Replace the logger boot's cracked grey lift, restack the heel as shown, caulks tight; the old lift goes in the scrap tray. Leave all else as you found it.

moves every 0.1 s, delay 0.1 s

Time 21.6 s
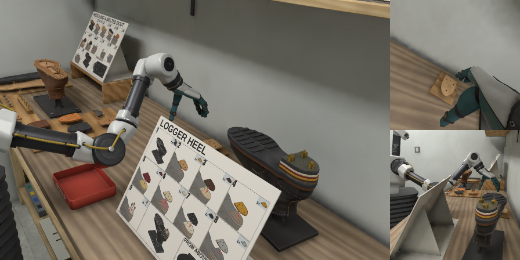C526 R500627531500600501587500549096t515488623i521606624m504606625r487607622l472604602e442629467

hold
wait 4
R498497499
R497496499
hold
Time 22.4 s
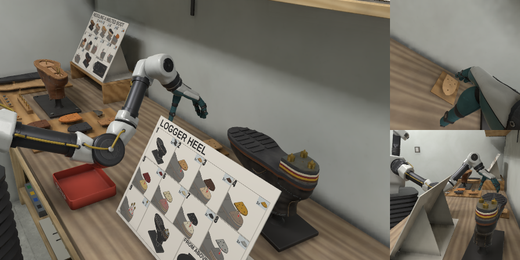C526 R500628531500600500587500549096t515488623i521606624m504606625r487607622l472604602e441629468

R498497499
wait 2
R503501500
R508505500
R517513502
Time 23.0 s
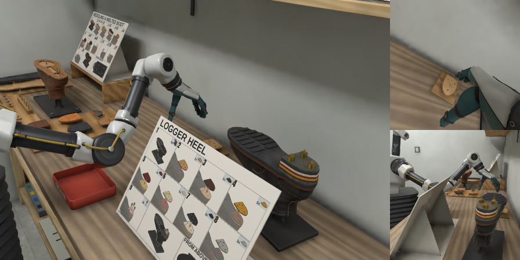C526 R500628531500600500587500549096t515488623i521606624m504606625r487607622l472604602e441629468

R525519503500501499500
R531523504
R532525505
R529526505
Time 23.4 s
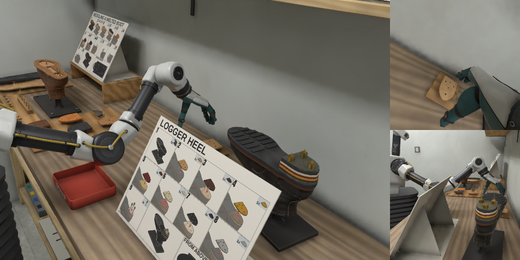C526 R510636533500600500588500548096t515488623i521606624m504606625r487607622l472604602e441629471

R523526504501500498500
R515525502
R507525501
R501523499
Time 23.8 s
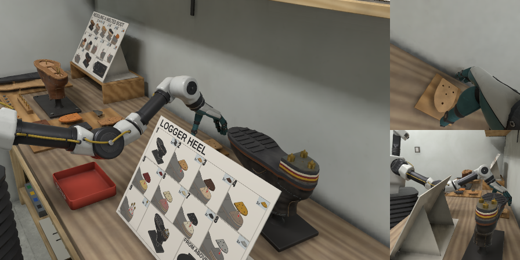C526 R520647535500600500587499548096t515488623i521606624m504606625r487607622l472604602e439627475

R498521498
R498514498
R499508499
hold
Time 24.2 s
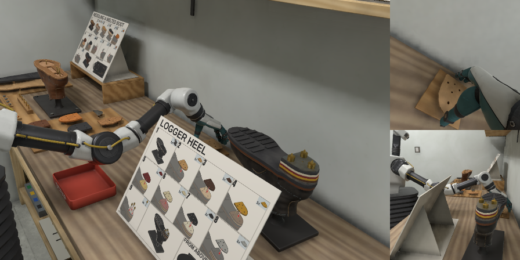C526 R521656535501600501588499548096t515488623i521606624m504606625r487607622l472604602e439631473

R498500499
hold
hold
hold
